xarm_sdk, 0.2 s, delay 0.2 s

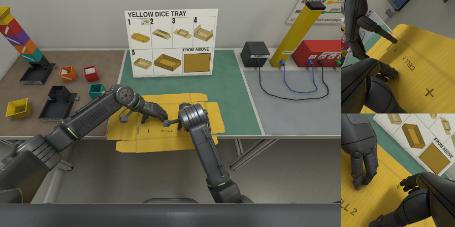R 461 -49 845, 0 0 -100, 100 2 0, 81, tips 29 -1 105, 18 96 101, 3 93 104, -11 92 102, -24 88 86. L 468 72 814, 0 -1 -100, -1 100 -1, 81, tips 13 11 103, 18 -89 104, 4 -89 105, -11 -90 102, -24 -88 86. Base. Head 0 57. Camera 121 1 1425, 54 0 -84, 0 -100 0
right.set_servo_cartesian([460.9, -49.3, 845.3, 180.0, 0.0, 91.2])
right.set_gripper_position(850)
right.move_thumb(29.5, -1.0, 105.2)
right.move_index(18.3, 95.6, 101.4)
right.move_middle(3.3, 93.1, 104.5)
right.move_ring(-10.5, 91.5, 101.6)
right.move_little(-23.6, 87.9, 85.7)
left.set_servo_cartesian([468.4, 71.5, 813.9, -179.2, 0.1, -179.2])
left.set_gripper_position(850)
left.move_thumb(12.8, 10.8, 103.2)
left.move_index(17.7, -89.1, 104.2)
left.move_middle(3.8, -89.0, 105.3)
left.move_ring(-10.6, -90.1, 102.1)
left.move_little(-23.7, -87.9, 85.7)
base.move(0.0, 0.0, 0.0)
head.move(0.0, 57.4)

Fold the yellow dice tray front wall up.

right.set_servo_cartesian([461.4, -49.3, 845.0, 180.0, 0.0, 91.2])
right.set_gripper_position(257)
right.move_thumb(49.1, 85.2, 63.1)
right.move_index(22.1, 118.2, 83.8)
right.move_middle(3.3, 127.5, 86.9)
right.move_ring(-14.7, 120.6, 82.7)
right.move_little(-33.2, 102.0, 73.4)
left.set_servo_cartesian([468.6, 73.4, 809.0, -180.4, -0.1, -179.0])
left.move_thumb(12.8, 10.8, 103.4)
left.move_middle(1.9, -83.0, 106.5)
base.move(0.1, 0.0, 0.0)
head.move(0.0, 57.3)
